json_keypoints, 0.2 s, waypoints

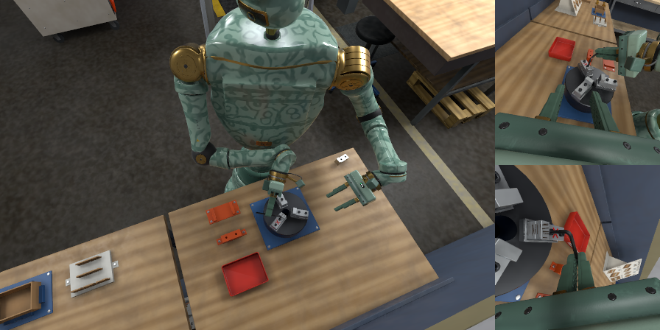R 393 29 141, 85 -19 -49, 49 -4 87, 4. L 357 251 197, 38 -78 -49, -90 -43 -1, 42. Base. Camera 649 -25 1029, -45 -4 -89, -6 100 -1
{"right": {"points": [291.3, 52.5, 199.7, 387.1, 29.7, 130.1, 399.1, 28.7, 151.3]}, "left": {"points": [311.6, 344.5, 255.9, 329.4, 237.2, 196.4, 385.1, 264.1, 196.7]}, "base": [0.0, 0.0, 0.000]}

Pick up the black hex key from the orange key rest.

{"right": {"points": [292.1, 48.7, 197.2, 389.4, 28.8, 129.2, 399.4, 28.3, 146.6]}, "left": {"points": [311.7, 344.7, 255.7, 329.7, 237.6, 196.2, 384.9, 264.3, 196.6]}, "base": [0.2, -0.1, -0.001]}
